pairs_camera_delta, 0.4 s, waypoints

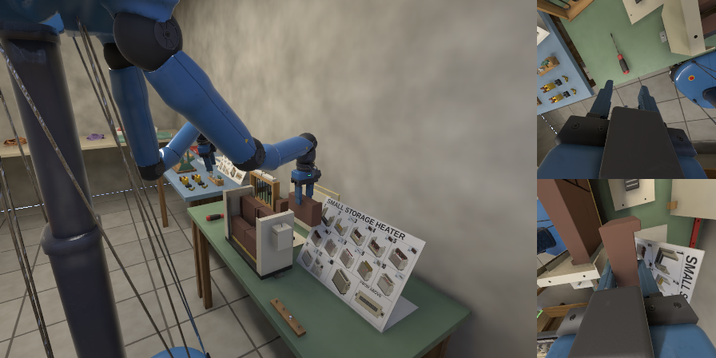R 137 81 1096, 0 95 32, 86 -17 49, 40. L -272 -64 1338, 12 82 56, -8 57 -82, 47. Base. Camera 708, 0 -95 -32

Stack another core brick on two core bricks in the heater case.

R: position x=-66 y=-60 z=+50 rotation rx=+0.2 ry=-0.1 rz=-0.1 grip=-38 | L: position x=+0 y=+0 z=-2 rotation rx=+0.1 ry=-0.1 rz=+0.2 | base forward=+0 left=+0 turn_left=+0.0
